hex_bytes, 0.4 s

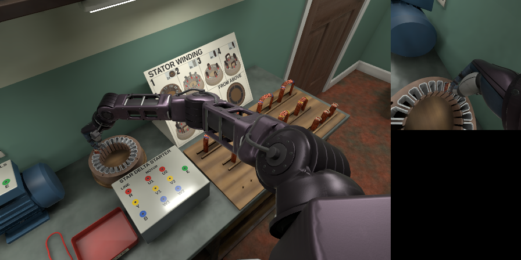R -361 588 470, -6 99 -16, -94 0 35, 0, tips 13 32 105, 14 43 105, 5 36 62, -8 34 55, -18 33 50. Base. Camera 674, -3 74 67, 100 4 0

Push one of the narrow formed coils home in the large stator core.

7EF7F8826800800800FFF8118977BB82175D7B58008027D98008007EB8048027EA800800800
